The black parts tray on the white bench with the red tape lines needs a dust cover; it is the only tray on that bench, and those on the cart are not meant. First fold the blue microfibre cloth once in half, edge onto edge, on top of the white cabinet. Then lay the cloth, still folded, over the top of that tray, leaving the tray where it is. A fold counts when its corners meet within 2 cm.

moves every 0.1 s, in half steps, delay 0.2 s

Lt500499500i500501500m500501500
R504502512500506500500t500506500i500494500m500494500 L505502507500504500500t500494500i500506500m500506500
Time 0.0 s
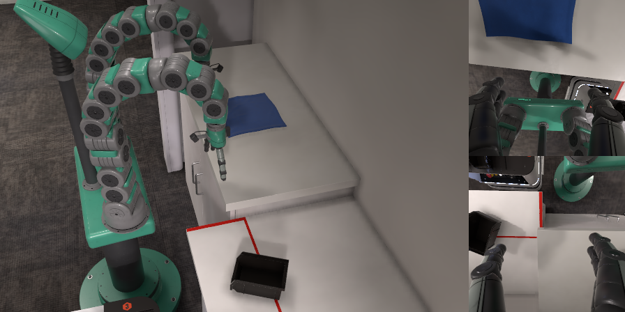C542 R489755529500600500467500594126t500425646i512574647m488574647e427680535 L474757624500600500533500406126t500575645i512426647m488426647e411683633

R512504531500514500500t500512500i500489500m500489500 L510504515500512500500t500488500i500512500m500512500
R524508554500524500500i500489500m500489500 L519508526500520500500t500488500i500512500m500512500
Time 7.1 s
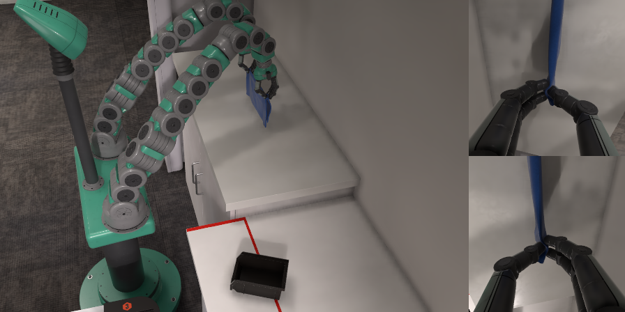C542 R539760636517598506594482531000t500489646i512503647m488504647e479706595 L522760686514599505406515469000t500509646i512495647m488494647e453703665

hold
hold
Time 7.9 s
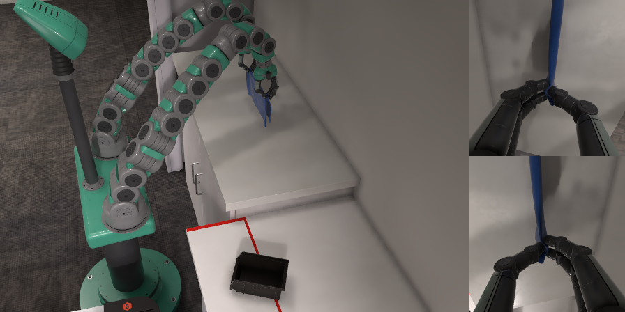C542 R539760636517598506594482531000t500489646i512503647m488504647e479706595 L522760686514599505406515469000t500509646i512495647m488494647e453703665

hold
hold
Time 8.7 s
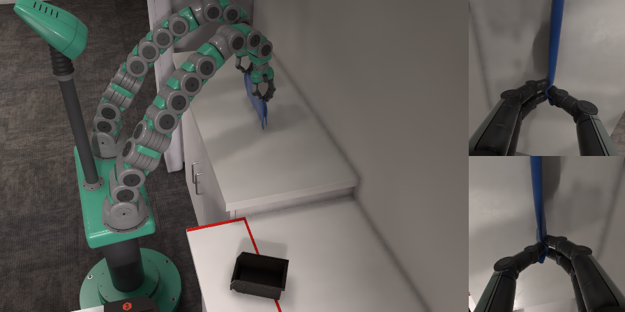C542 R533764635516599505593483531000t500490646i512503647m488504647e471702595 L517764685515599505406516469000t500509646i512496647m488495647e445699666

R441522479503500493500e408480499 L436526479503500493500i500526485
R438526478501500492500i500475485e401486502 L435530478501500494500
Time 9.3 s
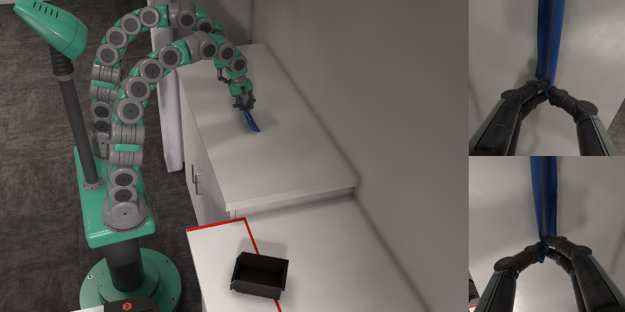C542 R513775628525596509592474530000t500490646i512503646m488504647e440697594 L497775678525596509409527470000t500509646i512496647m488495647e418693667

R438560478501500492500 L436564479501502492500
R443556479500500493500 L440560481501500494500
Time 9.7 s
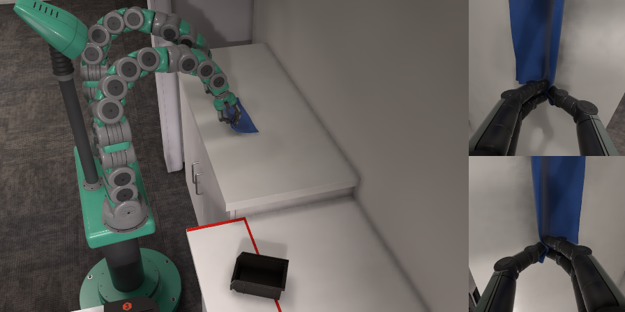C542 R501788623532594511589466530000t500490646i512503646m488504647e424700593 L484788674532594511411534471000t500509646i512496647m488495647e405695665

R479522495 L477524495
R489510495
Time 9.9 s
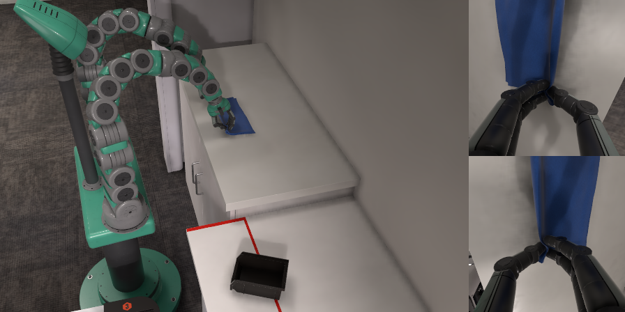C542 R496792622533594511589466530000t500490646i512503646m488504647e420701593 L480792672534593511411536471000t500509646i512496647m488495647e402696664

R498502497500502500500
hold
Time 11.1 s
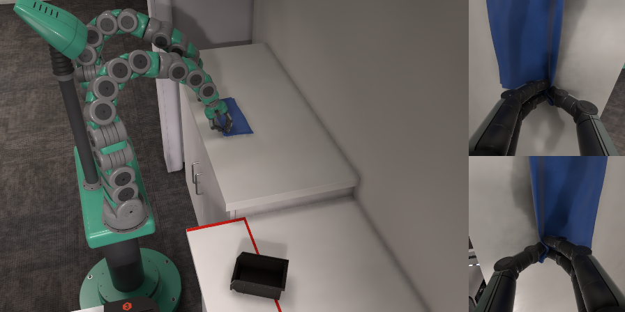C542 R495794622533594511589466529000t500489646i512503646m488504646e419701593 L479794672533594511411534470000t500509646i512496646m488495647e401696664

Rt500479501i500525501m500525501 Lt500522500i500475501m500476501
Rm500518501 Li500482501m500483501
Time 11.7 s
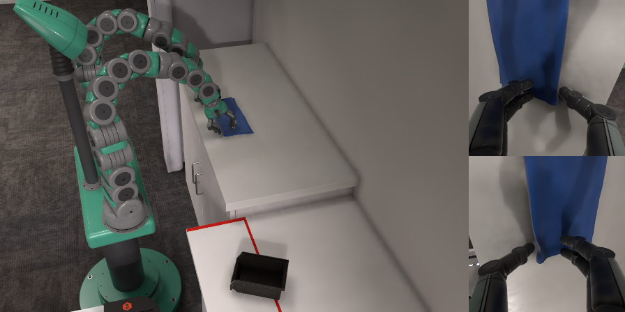C542 R495794622533594511589466529040t500472645i512529646m488529646e419701593 L479794672533594511411534470040t500528645i512471646m488471647e401696664

R501466502497492507500m500499500 L498480501
R508466504495472506500t500501500 L500472503498500504500t500499500
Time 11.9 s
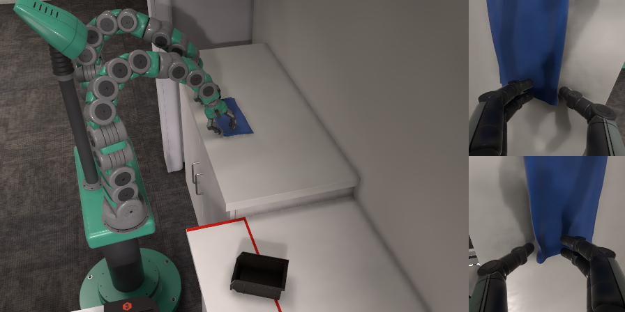C542 R495793622532594510589466529041t500471645i512528646m488529646e419701593 L478793672533594511411534470041t500529646i512472646m488472647e401695664

R515470507490454507500t500501500 L501466509497500507500
R520478508487442506500 L504460519498500511500
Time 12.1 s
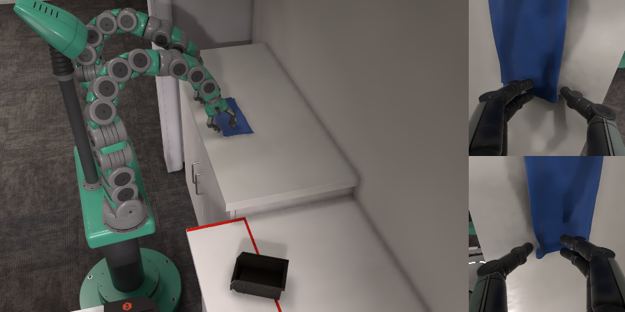C542 R495789622529595511589469534041t500470646i512528646m488528646e422698591 L478791672531594510410533470041t500530646i512472646m488472647e400695665

R521484509486434508500 L508458529496500515500
R521484512486430508500 L508458536494500516500
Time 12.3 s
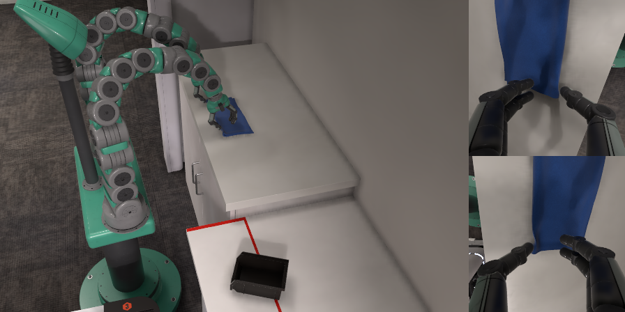C542 R497785623524596512581473552040t500471645i512528646m488528646e428695588 L478786673528595509409530470040t500529646i512472646m488472647e401693668

R523484511487430506500 L507456541494500516500
R523484511487432506500 L509454543496498518500
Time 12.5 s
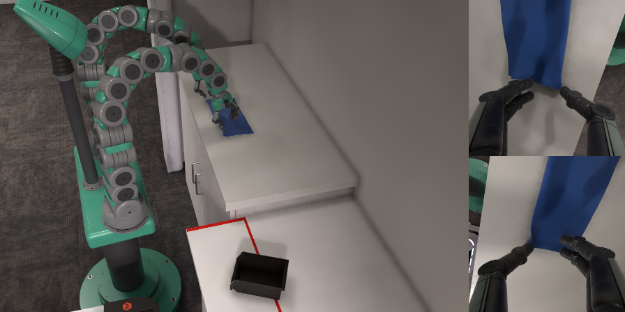C542 R499784624518598512565479573040t500471646i512528646m488528646e436694586 L479782677523597507408524470040t500529646i512472646m488472647e404693671

R523484511487432506500 L510456542496498518500
R521482512487432506500 L511458539497500517500
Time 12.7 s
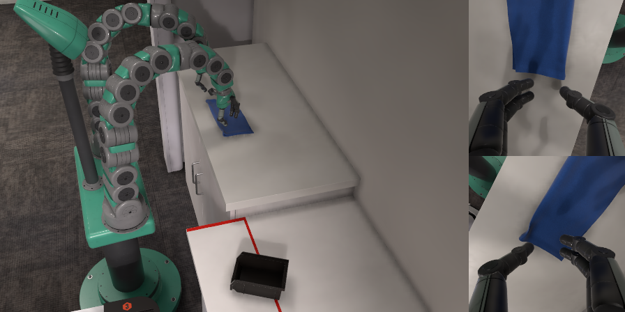C542 R501782625513599511544484588040t500471646i512528646m488528646e443693585 L479777681517598504406517469040t500529646i512472646m488472647e408692675

R521486512487434506500 L508458536498500514500
R521484512487438506500 L506466530498500514500
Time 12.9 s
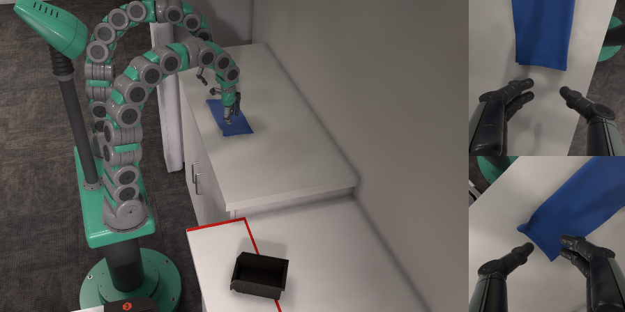C542 R503780626508599509520490597040t500471646i512528646m488528646e450694586 L480772686511599502406511468040t500529646i512472646m488472647e412692677

R515488511489444505500 L507474524498500511500
R513492511492458503500 L506482518499500508500
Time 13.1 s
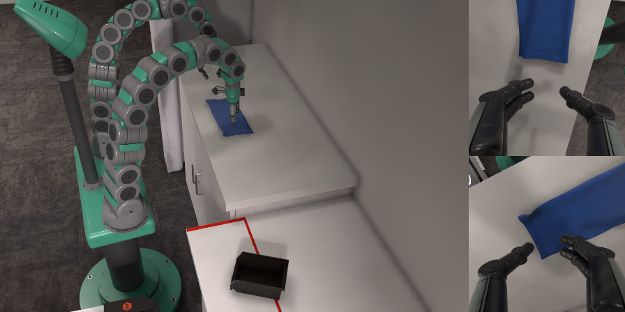C542 R506778627503600505496495600040t500471646i512528646m488528646e455695587 L481767689506600501405506468040t500529646i512472646m488472647e417692677

R506494505494474502500 L504488512
hold
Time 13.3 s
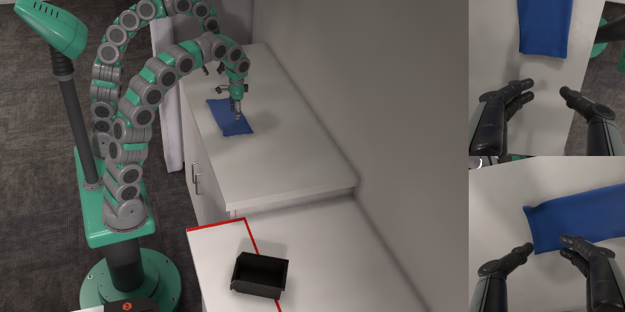C542 R507777628501600502476498597040t500471646i512528646m488528646e458696590 L482765692502600500405502468040t500529646i512472646m488472647e420692678

L501498502501500502500
R500502500
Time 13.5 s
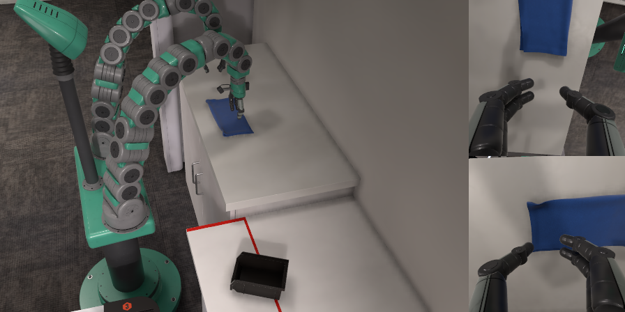C542 R508776629500600500469500595040t500471646i512528646m488528646e459696590 L482764693501600500405500468040t500529646i512472646m488472647e420692678

hold
R497508500
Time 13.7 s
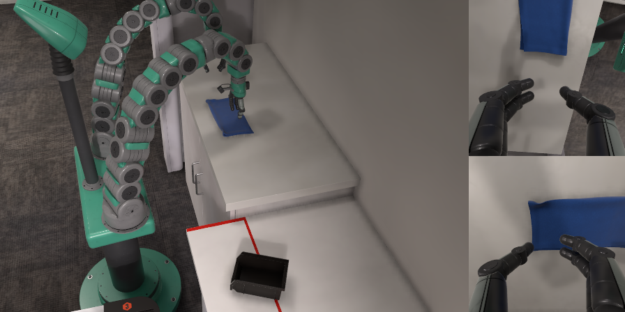C542 R508776629500600500469500595040t500471646i512528646m488528646e459696591 L482764693500600500405500468040t500529646i512472646m488472647e421692677

R496522498
R494538499
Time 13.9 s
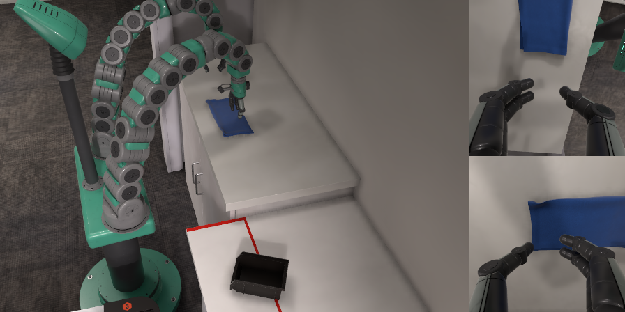C542 R508776629500600500469500595040t500471646i512528646m488528646e459696591 L482764693500600500405500468040t500529646i512472646m488472647e421692677

R493552500
R492558499
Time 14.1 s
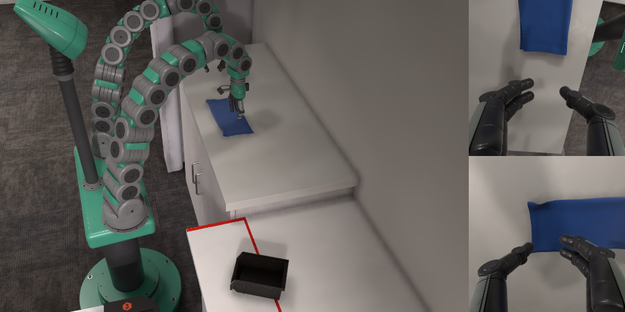C542 R507780628500600500469500595040t500471646i512528646m488528646e459697591 L482764693500600500405500468040t500529646i512472646m488472647e421692677

R493552497
R497538500
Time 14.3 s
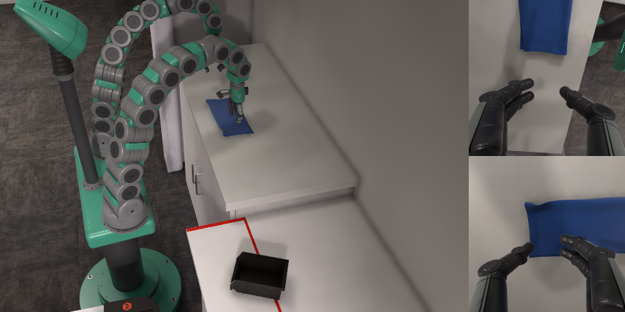C542 R506786628500600500469500595040t500471646i512528646m488528646e459699591 L482764693500600500405500468040t500529646i512472646m488472647e421692677

R497530500
R500522500
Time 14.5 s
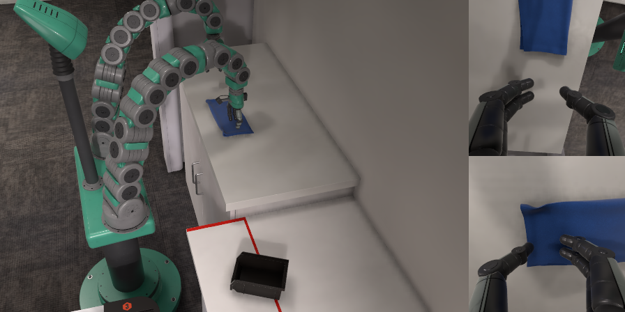C542 R506791628500600500469500595040t500471646i512528646m488528646e459701592 L482764693500600500405500468040t500529646i512472646m488472647e421692677

R500510500
hold
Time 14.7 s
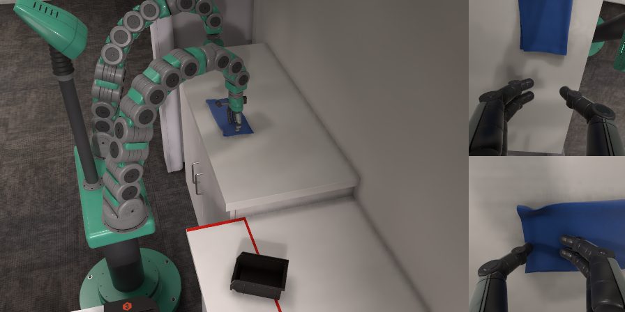C542 R506794628500600500469500595040t500471646i512528646m488528646e459701592 L482764693500600500405500468040t500529646i512472646m488472647e421692677

hold
Rt500504500i500496500m500496500
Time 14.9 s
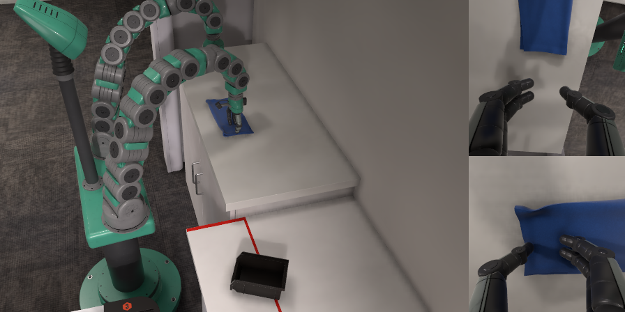C542 R506795628500600500469500595039t500471645i512528646m488528646e459701592 L482764693500600500405500468040t500529646i512472646m488472647e421692677

Rt500505500
Rm500496500
Rt500505500i500496500m500496500
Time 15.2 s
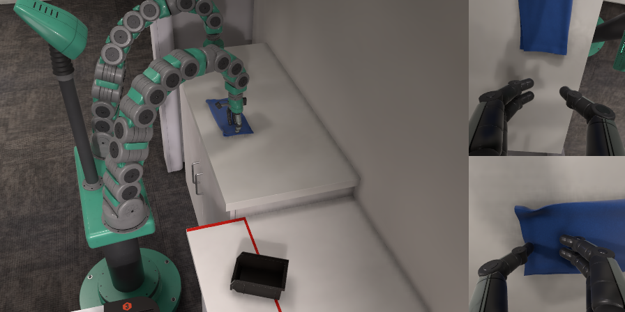C542 R506795628500600500469500595035t500473645i512526646m488526646e459701592 L482764693500600500405500468040t500529646i512472646m488472647e421692677

Rt500505500m500496500
Rt500505500i500496500m500496500
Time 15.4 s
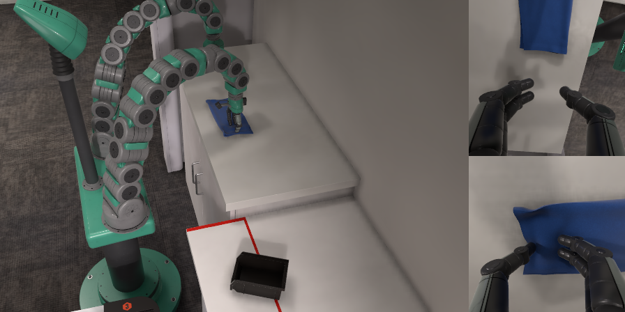C542 R506795628500600500469500595031t500476645i512524646m488524646e459701592 L482764693500600500405500468040t500529646i512472646m488472647e421692677

Rt500505500m500496500
Rt500505500i500497500m500496500
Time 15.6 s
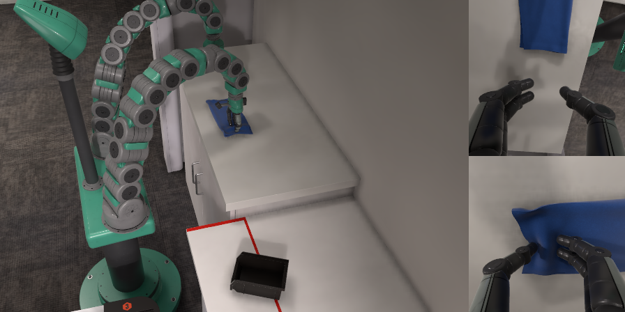C542 R506795628500600500469500595027t500478645i512523646m488522646e459701592 L482764693500600500405500468040t500529646i512472646m488472647e421692677

Ri500497501m500496501
Rt500504501i500497501m500496501
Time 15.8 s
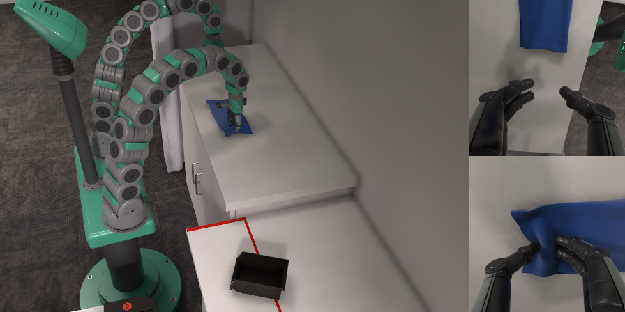C542 R506795628500600500469500595021t500482645i512521646m488520646e459701592 L482764693500600500405500468040t500529646i512472646m488472647e421692677

Rt500504500i500497500m500496500
Rt500505500i500495500m500495500
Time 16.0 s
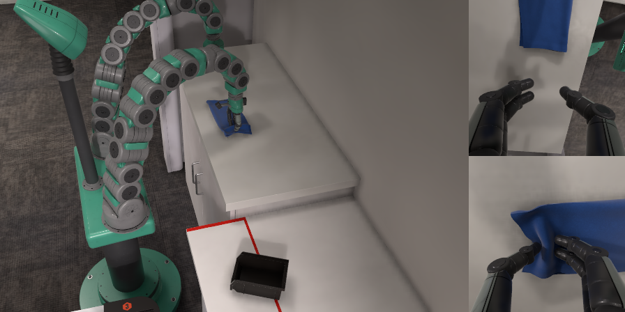C542 R506795628500600500469500595018t500484645i512519646m488518647e459701592 L482764693500600500405500468040t500529646i512472646m488472647e421692677

Rt500505500m500495500
Rt500505500i500496500m500495500
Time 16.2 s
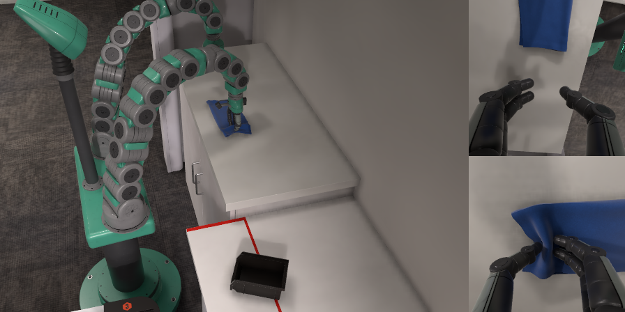C542 R506795628500600500469500595013t500486645i512517646m488516647e459701592 L482764693500600500405500468040t500529646i512472646m488472647e421692677

Rt500505500i500496500m500495500
Rt500506500i500496500m500494500
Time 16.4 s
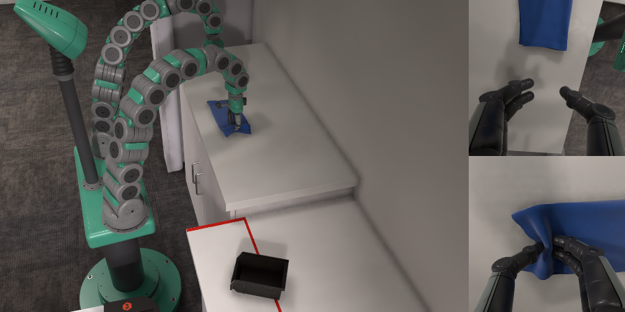C542 R506795628500600500469500595010t500488646i512516646m488514647e459701592 L482764693500600500405500468040t500529646i512472646m488472647e421692677

R500502500i500495500
R500488500t500501499i500495500m500493499
